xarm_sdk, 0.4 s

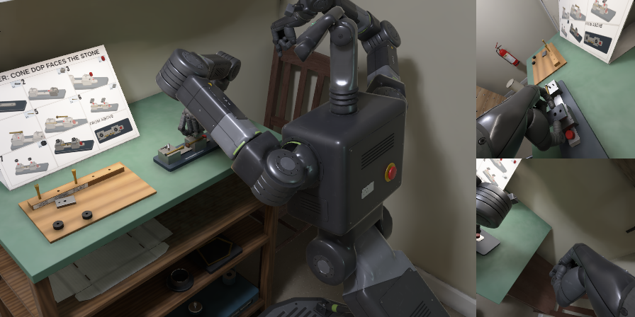R 431 -236 254, 0 0 -100, 100 0 0, 0, tips 22 44 80, 18 48 125, 6 44 75, -10 40 66, -22 38 59. L 497 67 60, 2 1 -100, -3 -100 -1, 15, tips 16 -26 107, 18 -67 108, 6 -45 62, -10 -43 56, -22 -42 51. Camera -457 897 810, 57 -61 -55, -72 -69 2
right.set_servo_cartesian([430.9, -235.6, 253.6, 180.0, 0.3, 90.0])
right.set_gripper_position(0)
right.move_thumb(21.6, 44.0, 80.3)
right.move_index(17.7, 47.8, 124.6)
right.move_middle(6.2, 43.8, 74.6)
right.move_ring(-10.2, 39.9, 66.0)
right.move_little(-22.4, 38.3, 59.3)
left.set_servo_cartesian([497.4, 67.3, 60.5, -179.6, -1.0, -1.7])
left.set_gripper_position(132)
left.move_thumb(16.0, -26.1, 106.6)
left.move_index(17.8, -66.6, 107.9)
left.move_middle(6.3, -45.3, 62.3)
left.move_ring(-10.0, -43.3, 55.8)
left.move_little(-21.8, -41.7, 51.2)

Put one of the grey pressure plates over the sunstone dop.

right.set_servo_cartesian([431.0, -235.6, 253.5, 180.0, 0.3, 90.0])
right.move_thumb(21.4, 44.1, 80.7)
right.move_index(17.2, 48.4, 124.4)
right.move_middle(6.4, 43.3, 75.0)
right.move_ring(-10.2, 39.9, 66.7)
right.move_little(-22.4, 38.4, 59.2)
left.set_servo_cartesian([496.0, 66.6, 49.6, -179.0, -0.5, -0.5])
left.set_gripper_position(0)
left.move_thumb(17.0, -34.6, 103.0)
left.move_index(19.3, -57.3, 103.4)
left.move_middle(6.3, -44.4, 62.9)
left.move_ring(-10.3, -42.7, 55.9)
left.move_little(-21.1, -40.8, 52.0)
